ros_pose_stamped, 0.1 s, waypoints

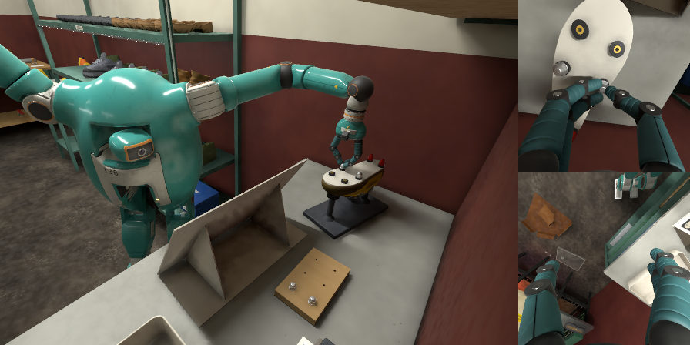R 365 -306 467, 0 0 -100, 0 100 0, 126, tips 0 -75 146, 12 74 147, -12 74 147. L 115 683 203, 0 0 -100, -61 -79 0, 2, tips 0 11 144, 12 -10 146, -12 -8 145. Base. Camera 850 334 600, -86 8 -51, 7 100 4
right_pose: {position: {x: 0.3648, y: -0.3061, z: 0.4675}, orientation: {x: 0.000, y: 1.000, z: 0.000, w: 0.001}}
right_gripper: {position: 0.1261}
right_thumb: {thumb_x: 0.0000, thumb_y: -0.0749, thumb_z: 0.1456}
right_index: {index_x: 0.0115, index_y: 0.0736, index_z: 0.1467}
right_middle: {middle_x: -0.0115, middle_y: 0.0736, middle_z: 0.1467}
left_pose: {position: {x: 0.1146, y: 0.6825, z: 0.2032}, orientation: {x: 0.946, y: -0.323, z: -0.002, w: 0.000}}
left_gripper: {position: 0.0025}
left_thumb: {thumb_x: 0.0000, thumb_y: 0.0106, thumb_z: 0.1443}
left_index: {index_x: 0.0115, index_y: -0.0103, index_z: 0.1457}
left_middle: {middle_x: -0.0115, middle_y: -0.0077, middle_z: 0.1454}
base: {forward: 0.0000, left: 0.0000, turn_left: 0.000}

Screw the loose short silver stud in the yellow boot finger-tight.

right_pose: {position: {x: 0.3641, y: -0.3063, z: 0.4685}, orientation: {x: 0.000, y: 1.000, z: 0.000, w: 0.000}}
left_pose: {position: {x: 0.1142, y: 0.6831, z: 0.2015}, orientation: {x: 0.947, y: -0.322, z: 0.002, w: 0.003}}
left_gripper: {position: 0.0000}
left_thumb: {thumb_x: 0.0000, thumb_y: 0.0072, thumb_z: 0.1429}
left_index: {index_x: 0.0115, index_y: -0.0074, index_z: 0.1448}
left_middle: {middle_x: -0.0115, middle_y: -0.0069, middle_z: 0.1451}
base: {forward: -0.0002, left: 0.0004, turn_left: 0.000}
